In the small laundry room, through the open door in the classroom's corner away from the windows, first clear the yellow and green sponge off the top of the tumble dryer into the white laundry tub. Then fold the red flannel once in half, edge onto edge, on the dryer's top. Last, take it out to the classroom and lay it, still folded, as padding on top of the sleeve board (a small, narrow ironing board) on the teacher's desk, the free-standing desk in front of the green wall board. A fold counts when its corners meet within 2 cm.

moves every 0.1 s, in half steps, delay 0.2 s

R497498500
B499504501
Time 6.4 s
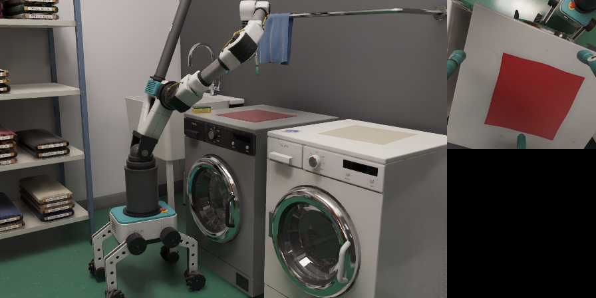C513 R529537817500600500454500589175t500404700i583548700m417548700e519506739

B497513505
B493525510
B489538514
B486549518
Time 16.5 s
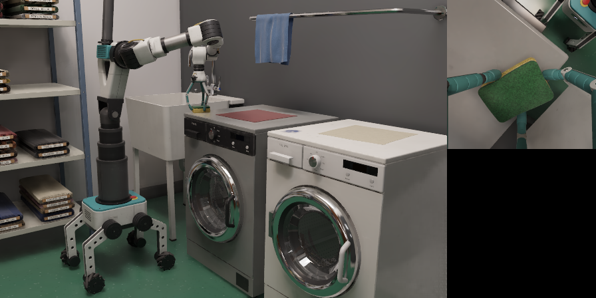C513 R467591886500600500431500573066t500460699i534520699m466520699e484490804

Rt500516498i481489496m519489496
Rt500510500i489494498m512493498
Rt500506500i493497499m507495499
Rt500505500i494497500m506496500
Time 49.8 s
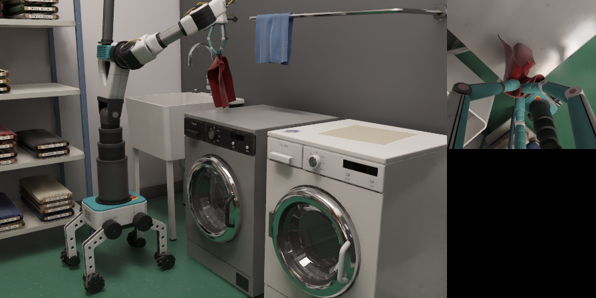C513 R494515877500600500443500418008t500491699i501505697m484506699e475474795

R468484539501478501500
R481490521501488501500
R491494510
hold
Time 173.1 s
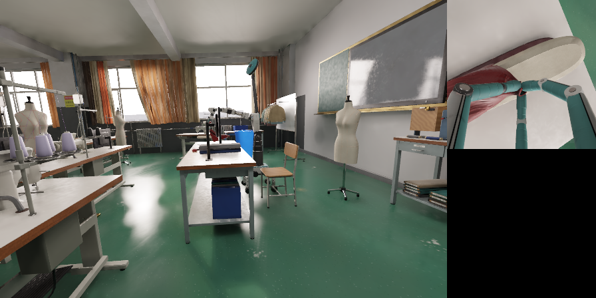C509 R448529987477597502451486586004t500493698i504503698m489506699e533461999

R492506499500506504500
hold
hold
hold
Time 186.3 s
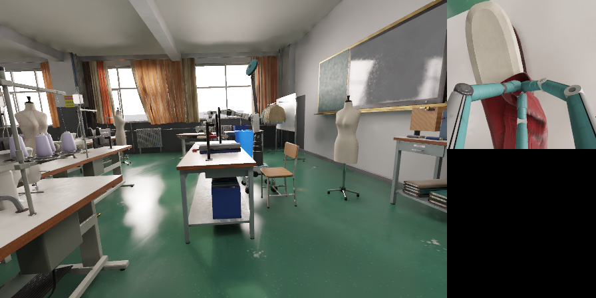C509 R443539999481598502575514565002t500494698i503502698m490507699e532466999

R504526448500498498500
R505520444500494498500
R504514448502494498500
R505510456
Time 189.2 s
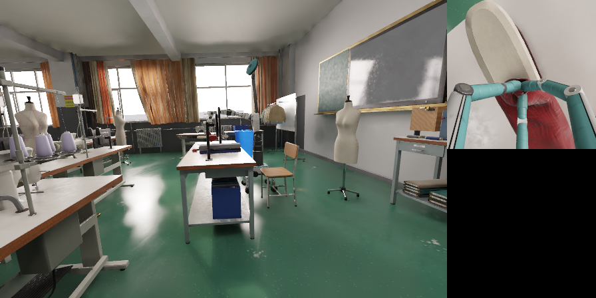C509 R443539999481598501589517543003t500494698i503502698m490507699e532465999

R499500570496530501500
R499500570494530501500
R499498570494530501500
R499500570494530501500
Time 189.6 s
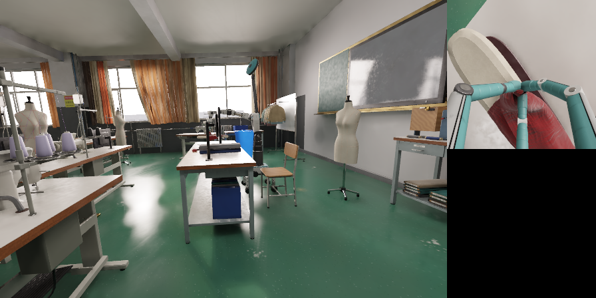C509 R443538999480598502595519526002t500494698i503502698m490507699e534464999

R497502570494530501500
R497504570494532501500
R498506568494532501500
R496508568496532501500
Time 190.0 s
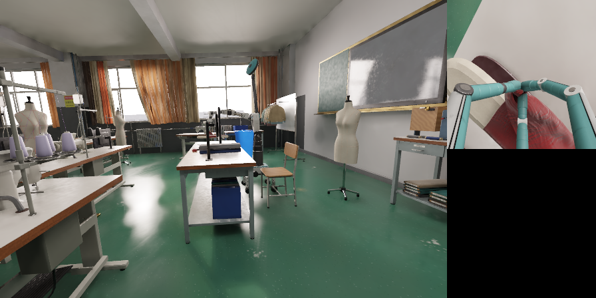C509 R442539999480598501598520508002t500494698i503502698m490508699e536465999

R496510566496530501500
R495510560496528501500
R498508550496522500500
R500504530496514500500
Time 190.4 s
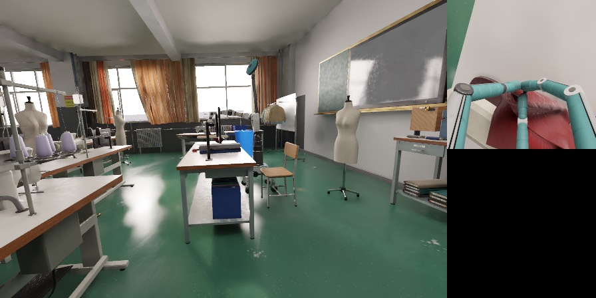C509 R441541999479598502597521488002t500494698i503502698m490508699e538466999

R502500514498508500500
hold
hold
hold
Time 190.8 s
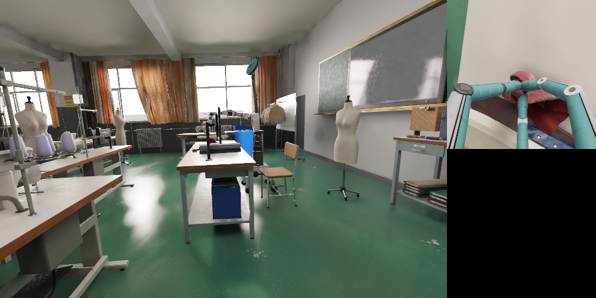C509 R441542999480598502595520478002t500494698i504502698m490508699e539467999

hold
hold
hold
hold
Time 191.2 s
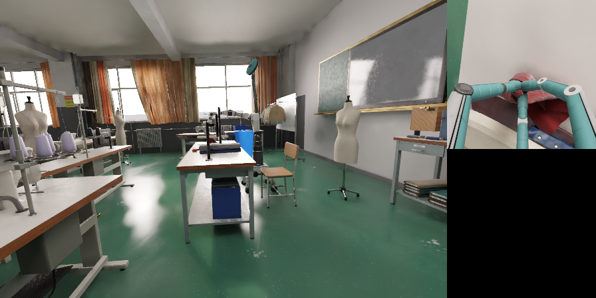C509 R441542999480598502595520477002t500494698i504502698m490508699e539467999

hold
hold
R501506512500496500500
R499516528502492500500
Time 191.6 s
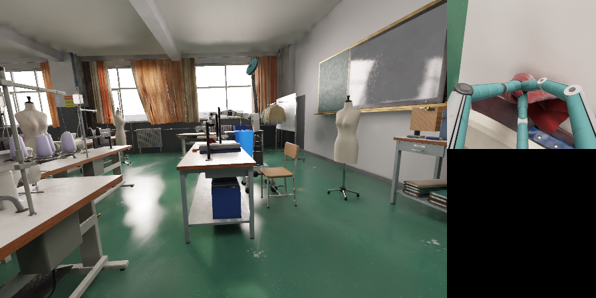C509 R441542999480598502595520477002t500494698i504502698m490508699e539467999

R498526546502490500500
R497530554504488500500
R497532558504486500500
R497532558504486500500
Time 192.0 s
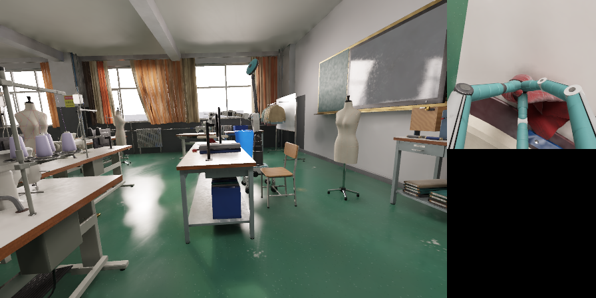C509 R440545999480598502596520481002t500494698i503502698m490508699e539469999

R497534558502486500500
R497532560502486500500
R499536558504484500500
R499536558504484499500
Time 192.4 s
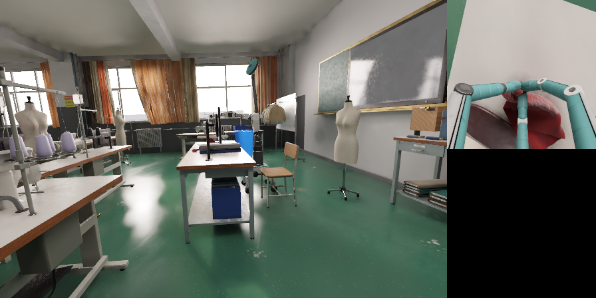C509 R439551999479598502597521489002t500494698i503502698m490508699e540473999

R501538557504484499500
R501538555504484499500
R501538555504484499500
R503540555504484499500
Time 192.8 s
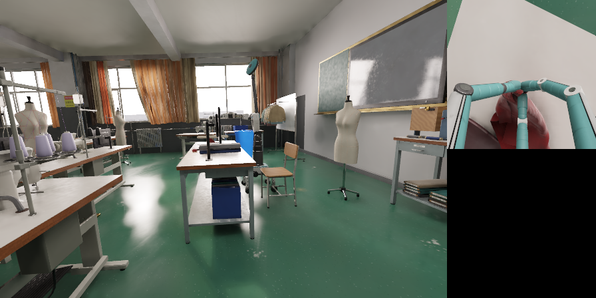C509 R439558999480598502598520499002t500494698i503502698m490508699e541478999

R503540555502482498500
R503540555502482498500
R502534549502484498500
R503528539504488499500
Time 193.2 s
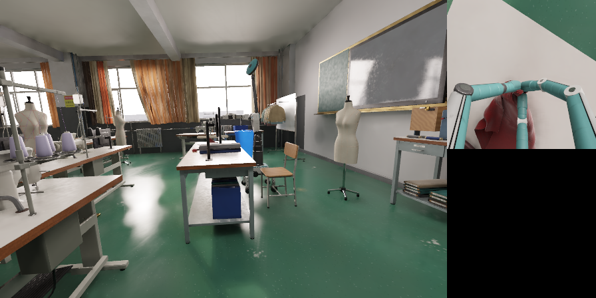C509 R439565999481598502598518509002t500494698i503502698m490507699e542483999

R503516525
hold
hold
hold
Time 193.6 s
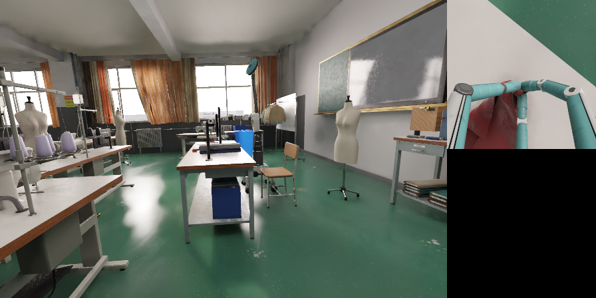C509 R439571999483598501597517517002t500494698i503502698m490507699e541487999

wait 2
R507484491500494498500
R512470483502488498500
R519448474502478498500e505468507
R526432469504474499500
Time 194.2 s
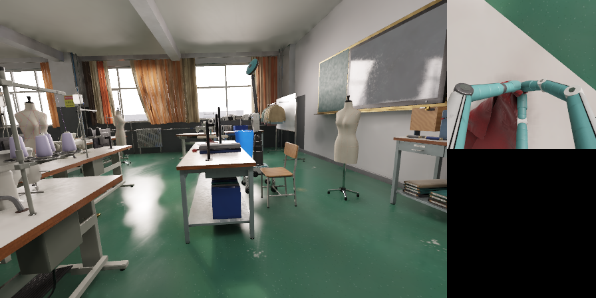C509 R439571999483598502597517518002t500494698i503502698m490507699e541488999

R529420463504468499500
R531414460504466497500
R531412458504464497500
R531412458504466497500
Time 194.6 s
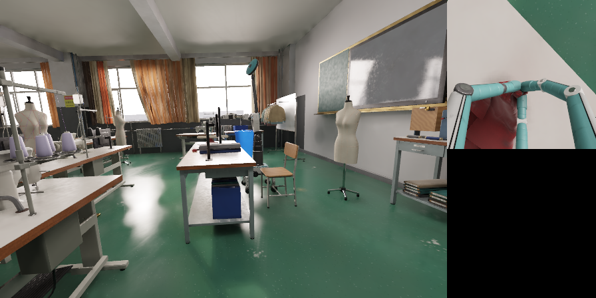C509 R442561999483599501594516532002t500494698i503502698m489507699e544480999

R531412458506466497500
R531412460506466497500
R531412460504464497500
R533412462504462497500
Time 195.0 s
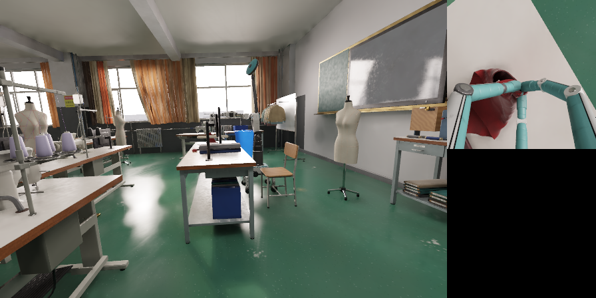C509 R447547999484599501585513551002t500494698i503502698m489507699e546472999

R536412466504460497500
R540412473505458495500
R545412479505456495500
R546410486503456494500
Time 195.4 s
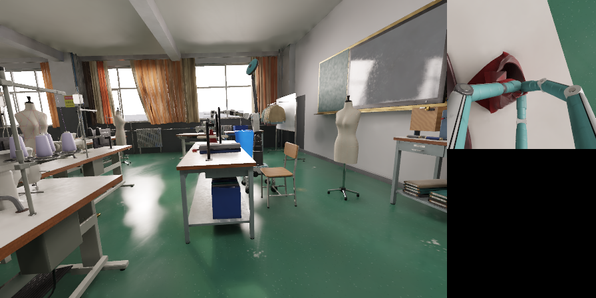C509 R452532999486599501572510569002t500494698i503502698m489506699e549464999

R551412492503454494500
R553414496503452492500e520466504
R555416499503452492500
R552416500503452492500
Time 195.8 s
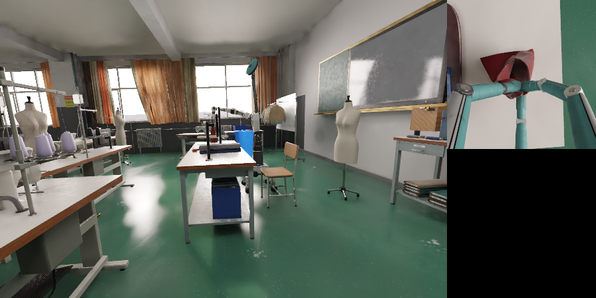C509 R459518999488599500552506585002t500494698i503502698m489506699e552459999

R552416500503452492500
R552416500503452492500
R555416499503452492500
R555414499503452492500
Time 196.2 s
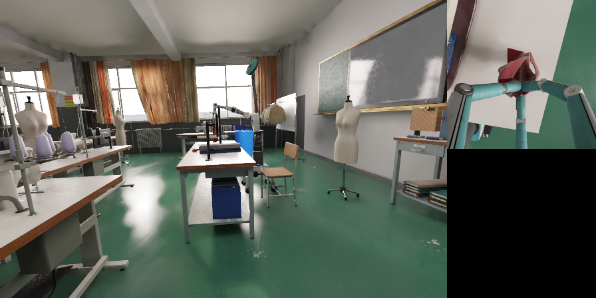C509 R468504999493600499526503597002t500494698i503502698m489506699e556452999

R552418500503454492500
R548424500503456492500
R538438499503464494500
R531454498503474494500
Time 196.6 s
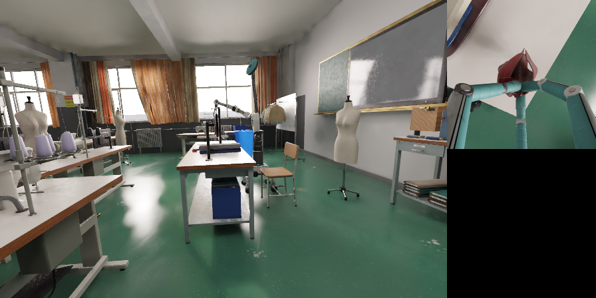C509 R477490999497600499498501600002t500494698i503502698m488505699e559447999

R518472498502486496500
hold
hold
hold
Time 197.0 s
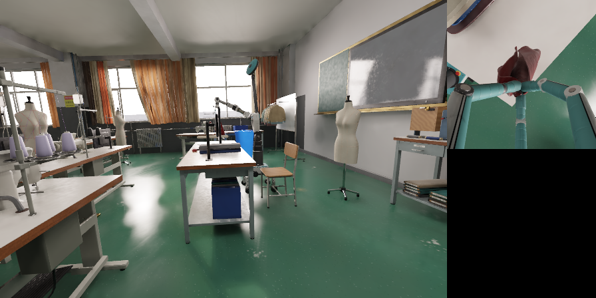C509 R483481999500600500480500598002t500494698i503502698m488505699e561444999

hold
hold
hold
hold
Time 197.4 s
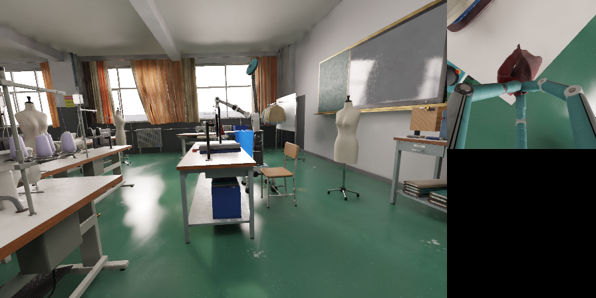C509 R483481999501600500480500598002t500494698i503502698m488505699e561444999

hold
hold
hold
hold
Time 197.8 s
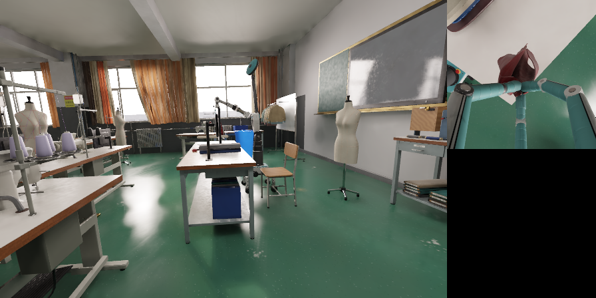C509 R483481999501600500480500598002t500494698i503502698m488505699e560444999

hold
hold
hold
hold
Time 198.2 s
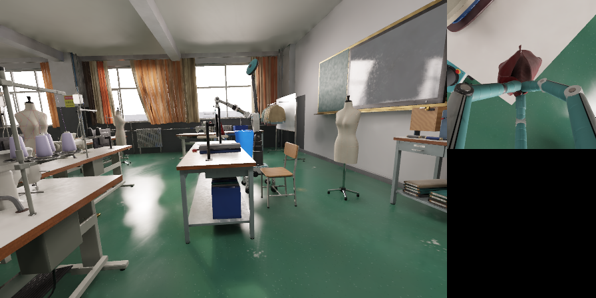C509 R483481999501600500480500598002t500494698i503502698m488505699e560444999

hold
hold
hold
hold
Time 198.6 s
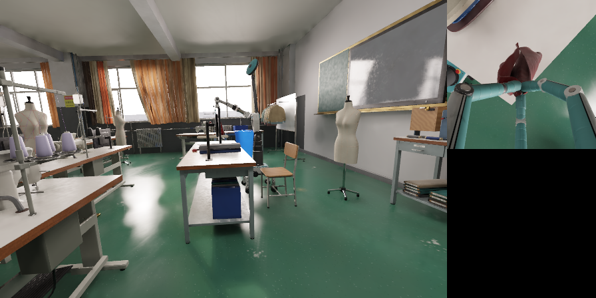C509 R483481999501600500480500598002t500494698i503502698m488505699e560444999

hold
hold
hold
hold
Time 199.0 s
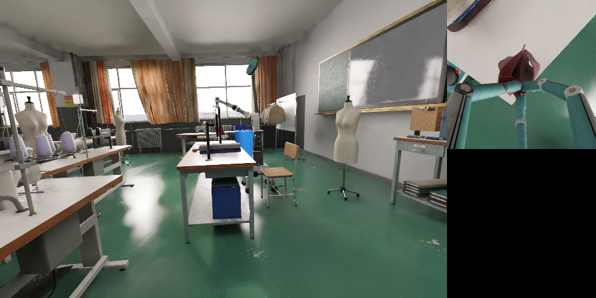C509 R483481999501600500480500598002t500494698i503502698m488505699e560444999

hold
hold
hold
hold
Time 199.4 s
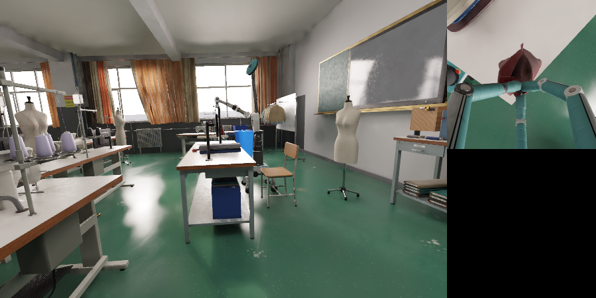C509 R483481999501600500480500598002t500494698i503502698m488505699e560444999

hold
hold
hold
hold
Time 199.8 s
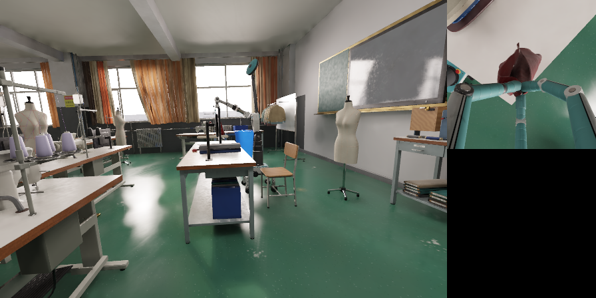C509 R483481999501600500480500598002t500494698i503502698m488505699e560444999

hold
hold
hold
hold
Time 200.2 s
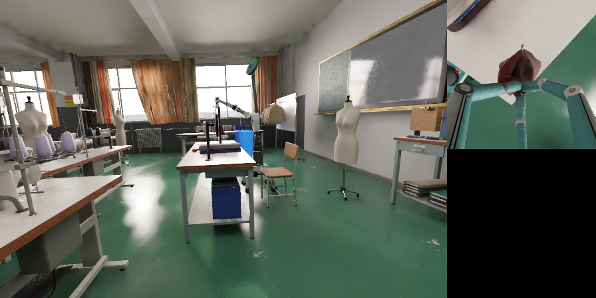C509 R483481999501600500480500598002t500494698i503502698m488505699e560444999

hold
hold
hold
hold
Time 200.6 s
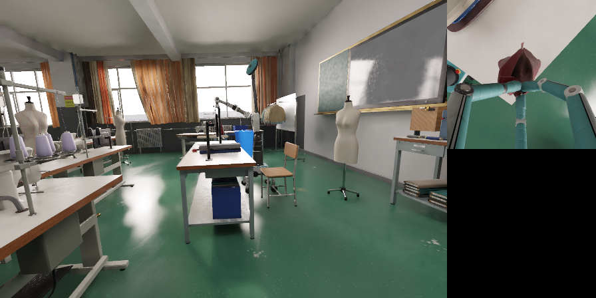C509 R483481999501600500480500598002t500494698i503502698m488505699e560444999

hold
hold
hold
hold
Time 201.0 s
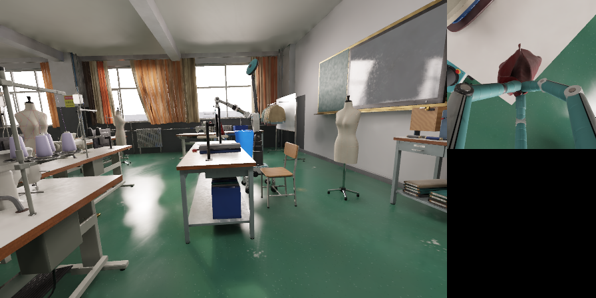C509 R483481999501600500480500598002t500494698i503502698m488505699e560444999

hold
hold
hold
hold
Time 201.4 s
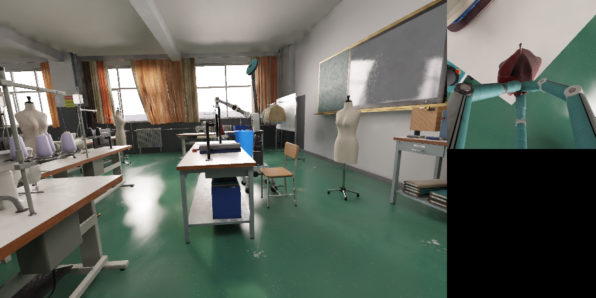C509 R483481999501600500480500598002t500494698i503502698m488505699e560444999

hold
hold
hold
hold
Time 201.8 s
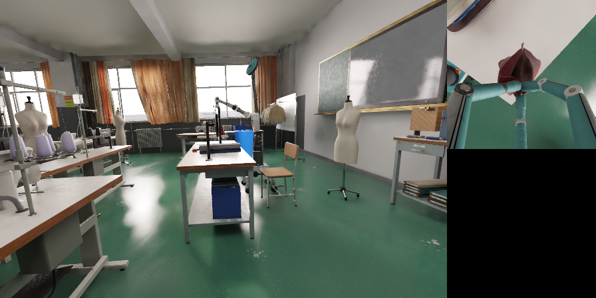C509 R483481999501600500480500598002t500494698i503502698m488505699e560444999

hold
hold
hold
hold
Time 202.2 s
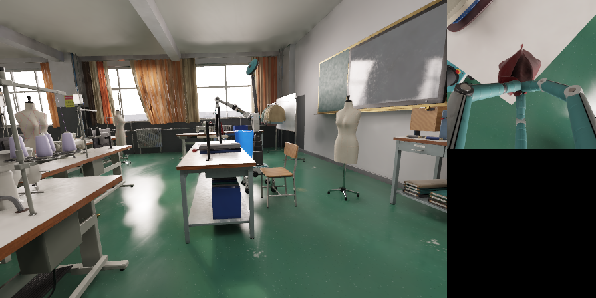C509 R483481999501600500480500598002t500494698i503502698m488505699e560444999

hold
hold
hold
hold
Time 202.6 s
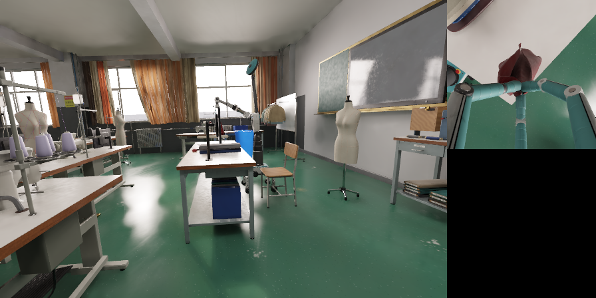C509 R483481999501600500480500598002t500494698i503502698m488505699e560444999

hold
hold
hold
hold
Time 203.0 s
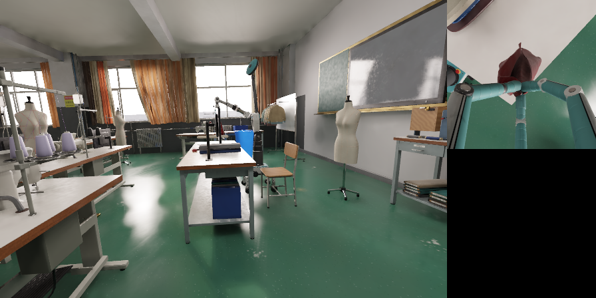C509 R483481999501600500480500598002t500494698i503502698m488505699e560444999

hold
hold
hold
hold
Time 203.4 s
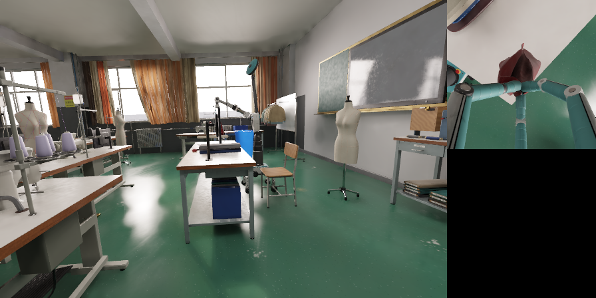C509 R483481999501600500480500598002t500494698i503502698m488505699e560444999

hold
hold
hold
hold
hold
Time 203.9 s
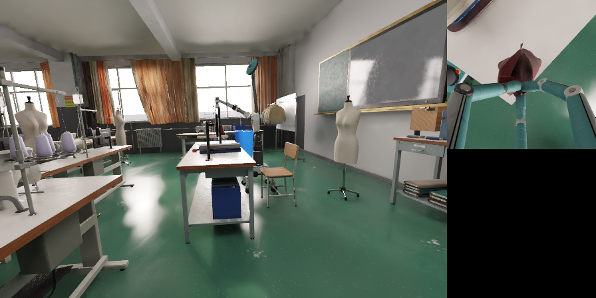C509 R483481999501600500480500598002t500494698i503502698m488505699e560444999

hold
hold
hold
hold
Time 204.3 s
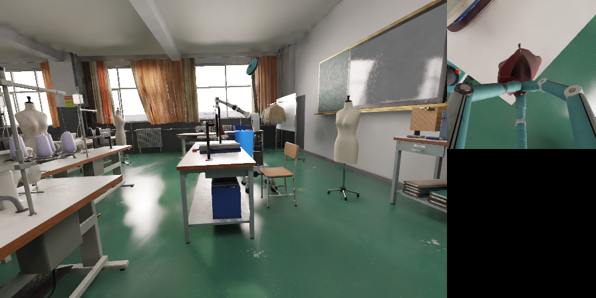C509 R483481999501600500480500598002t500494698i503502698m488505699e560444999

hold
R508498515500498502500
R514500536502498502500
R520504567504496502500e528506536
R525506590508496503500
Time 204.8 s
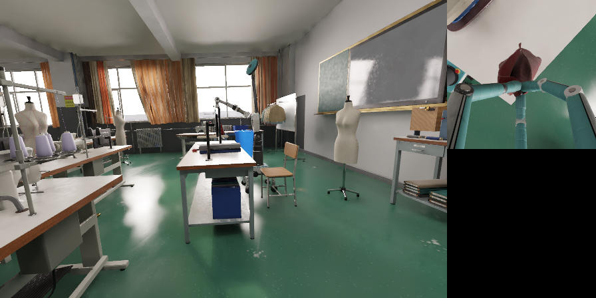C509 R483481999500600500479500598002t500494698i503502698m488505699e561444999

R527508604508496503500
R530508613510496503500
R530510615510496503500
R532508617510496503500
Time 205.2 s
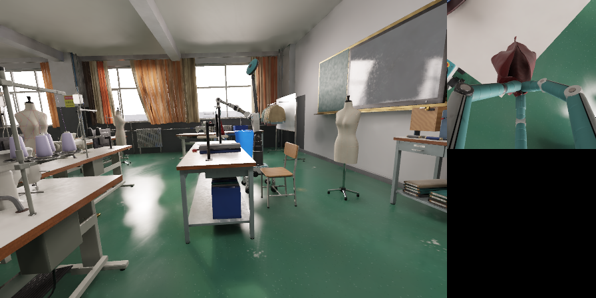C509 R487483999499600504477496597002t500494698i503502698m488505699e567445999

R532508615510496503500
R532508617510496503500
R532510615510494501500
R534516613510494501500e540520535
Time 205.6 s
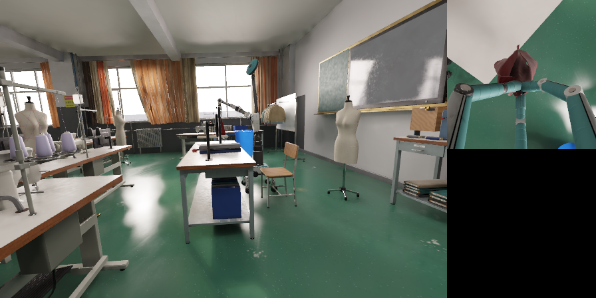C509 R492485999496600509475491596002t500494698i503502698m488505699e575449999

R539526608e546526538
R546542598506496503500
R553562579502498500500
R559582558498498498500
